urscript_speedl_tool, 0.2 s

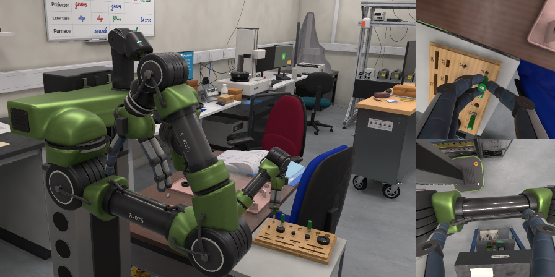R -143 325 773, 0 100 0, 88 0 -48, 126, tips 0 -75 146, 12 74 147, -12 74 147. L 304 753 1492, -3 99 -12, 27 13 95, 3, tips 0 9 145, 12 -12 146, -12 -9 146. Base. Camera 1586, 1 29 96, 100 -3 0

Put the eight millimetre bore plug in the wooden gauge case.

speedl(in_tool([0.000, 0.000, 0.000, 0.00, 0.00, 0.00]), a=5) # right
rq_move(0) # right
set_thumb([0.000, 0.000, 0.000]) # right
set_index([0.000, 0.000, 0.000]) # right
set_middle([0.000, 0.000, 0.000]) # right
speedl(in_tool([0.000, 0.001, 0.003, 0.00, 0.00, 0.00]), a=5) # left
rq_move(255) # left
set_thumb([0.000, 0.005, 0.005]) # left
set_index([0.000, 0.000, 0.000]) # left
set_middle([0.000, 0.000, 0.000]) # left
set_base([0.000, 0.000, 0.00])
